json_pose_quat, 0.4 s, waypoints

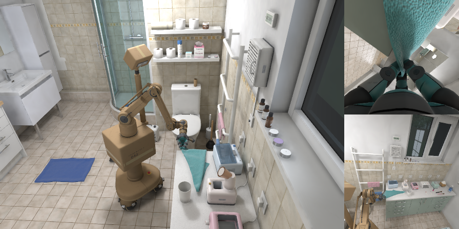R 537 182 13, 67 -67 -34, 24 -24 94, 2, tips 0 -9 119, 12 7 121, -10 6 120. Camera 1515 -714 1164, -65 54 -54, 65 76 -4
{"arm": {"position": [0.537, 0.182, 0.013], "rotation": [0.533, 0.755, 0.313, 0.220], "gripper": 0.002, "thumb": [0.000, -0.009, 0.119], "index": [0.012, 0.007, 0.121], "middle": [-0.010, 0.006, 0.120]}}

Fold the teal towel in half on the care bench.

{"arm": {"position": [0.568, 0.175, 0.091], "rotation": [0.444, 0.798, 0.368, 0.173], "gripper": 0.009, "thumb": [0.000, 0.012, 0.102], "index": [-0.015, -0.008, 0.095], "middle": [0.014, -0.008, 0.095]}}
